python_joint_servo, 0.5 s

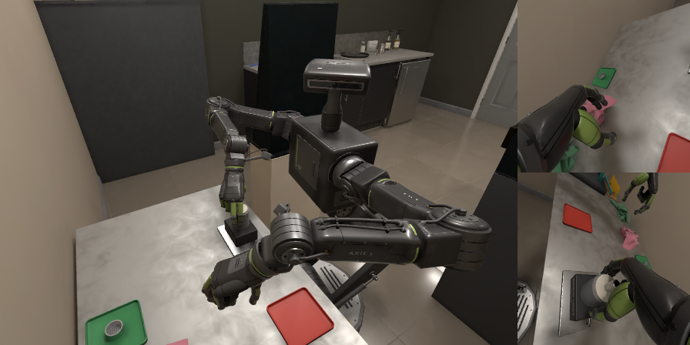R joints 104 27 -95 119 -97 53 -148, 363 52 927, -1 -1 -100, 39 92 -1, 66, tips 15 6 125, 24 87 125, 6 87 125, -10 40 62, -22 40 56. L joints -24 107 33 99 113 -59 -10, 468 387 999, 0 0 -100, -89 45 0, 56, tips 15 -11 124, 24 -82 126, 6 -82 125, -10 -40 66, -21 -39 60. Torso joints 317. Base. Camera 542 741 1523, -29 -80 -53, -94 34 -1
right.servo_j([1.813, 0.464, -1.653, 2.084, -1.689, 0.920, -2.584])
right.gripper.move(0.066)
right.move_thumb(0.015, 0.006, 0.125)
right.move_index(0.024, 0.087, 0.125)
right.move_middle(0.006, 0.087, 0.125)
right.move_ring(-0.010, 0.040, 0.062)
right.move_little(-0.022, 0.040, 0.056)
left.servo_j([-0.420, 1.871, 0.580, 1.727, 1.976, -1.026, -0.181])
left.gripper.move(0.056)
left.move_thumb(0.015, -0.011, 0.124)
left.move_index(0.024, -0.082, 0.126)
left.move_middle(0.006, -0.082, 0.125)
left.move_ring(-0.010, -0.040, 0.066)
left.move_little(-0.021, -0.039, 0.060)
torso.move(0.317)
base.move(0.000, 0.000, 0.000)

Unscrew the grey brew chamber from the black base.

right.servo_j([1.907, 0.224, -1.669, 2.154, -1.948, 1.445, -1.413])
right.gripper.move(0.065)
right.move_thumb(0.015, 0.007, 0.125)
right.move_ring(-0.010, 0.040, 0.066)
right.move_little(-0.021, 0.040, 0.058)
left.servo_j([-0.421, 1.872, 0.580, 1.726, 1.977, -1.026, -0.182])
left.move_ring(-0.010, -0.040, 0.067)
left.move_little(-0.021, -0.039, 0.059)
